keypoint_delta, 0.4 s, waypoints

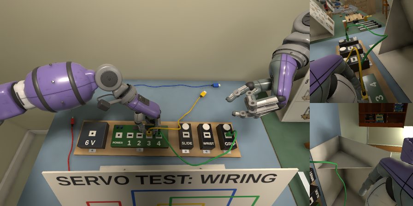R 201 305 177, -82 58 -7, 9 0 -100, 13, tips 15 27 124, 15 67 125, 6 44 74, -10 40 66. L -21 461 165, 0 92 -40, -100 -1 -1, 4, tips 15 -35 124, 16 -61 125, 6 -45 64, -10 -43 57. Base. Head 0 59. Camera 1339, 0 86 52, 100 0 0

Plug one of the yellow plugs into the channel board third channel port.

R500500500500500496499500505t500500500i500500500m500500500r500500500 L499508499505499499496499498t503473488i505527487m501500499r500500499 B500500500
